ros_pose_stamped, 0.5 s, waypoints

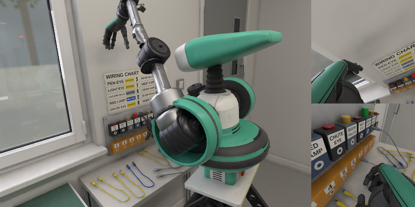R 510 -202 129, 53 0 -85, 0 -100 0, 12, tips 17 28 106, 17 66 108, 7 44 74, -10 40 66, -21 39 59. L 515 -20 690, 3 0 -100, -100 0 -3, 96, tips 15 12 123, 21 -106 124, 4 -106 125, -13 -107 122, -28 -104 102. Base. Camera -227 649 666, 60 -75 -27, -79 -61 -5
right_pose: {position: {x: 0.5104, y: -0.2017, z: 0.1288}, orientation: {x: -0.961, y: 0.002, z: -0.277, w: 0.001}}
right_gripper: {position: 0.0116}
right_thumb: {thumb_x: 0.0175, thumb_y: 0.0279, thumb_z: 0.1064}
right_index: {index_x: 0.0173, index_y: 0.0656, index_z: 0.1082}
right_middle: {middle_x: 0.0067, middle_y: 0.0436, middle_z: 0.0739}
right_ring: {ring_x: -0.0103, ring_y: 0.0400, ring_z: 0.0659}
right_little: {little_x: -0.0214, little_y: 0.0393, little_z: 0.0592}
left_pose: {position: {x: 0.5147, y: -0.0200, z: 0.6902}, orientation: {x: -0.706, y: 0.708, z: -0.012, w: 0.011}}
left_gripper: {position: 0.0960}
left_thumb: {thumb_x: 0.0150, thumb_y: 0.0120, thumb_z: 0.1231}
left_index: {index_x: 0.0211, index_y: -0.1056, index_z: 0.1242}
left_middle: {middle_x: 0.0040, middle_y: -0.1062, middle_z: 0.1253}
left_ring: {ring_x: -0.0126, ring_y: -0.1069, ring_z: 0.1215}
left_little: {little_x: -0.0282, little_y: -0.1044, little_z: 0.1022}
base: {forward: 0.0000, left: 0.0000, turn_left: 0.000}

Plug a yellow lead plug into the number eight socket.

right_pose: {position: {x: 0.5792, y: -0.1854, z: 0.0269}, orientation: {x: -0.961, y: 0.002, z: -0.277, w: 0.002}}
right_gripper: {position: 0.0110}
right_thumb: {thumb_x: 0.0171, thumb_y: 0.0286, thumb_z: 0.1061}
right_middle: {middle_x: 0.0066, middle_y: 0.0435, middle_z: 0.0733}
right_ring: {ring_x: -0.0103, ring_y: 0.0399, ring_z: 0.0659}
right_little: {little_x: -0.0213, little_y: 0.0390, little_z: 0.0595}
left_pose: {position: {x: 0.5146, y: -0.0198, z: 0.6902}, orientation: {x: -0.706, y: 0.708, z: -0.012, w: 0.011}}
base: {forward: 0.0001, left: 0.0000, turn_left: 0.000}
